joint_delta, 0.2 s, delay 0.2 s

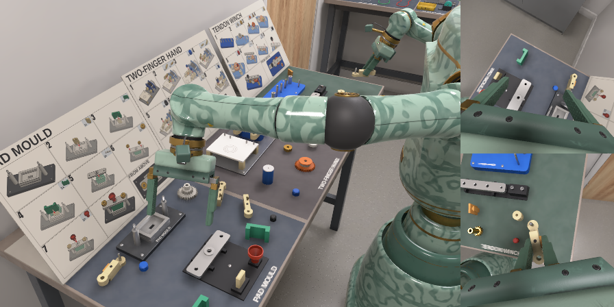R joints -35 41 58 133 -142 105 -46, 298 -480 891, 42 9 -90, 21 -98 0, 19. L joints 115 47 -118 62 -134 107 76, 588 520 969, -5 48 -88, 99 11 1, 110. Torso joints 272. Base. Camera 296 1040 1539, 27 -76 -58, -94 -34 0

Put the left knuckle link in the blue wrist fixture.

R500500500499500500500481 L501500499501500501500500 B537588448
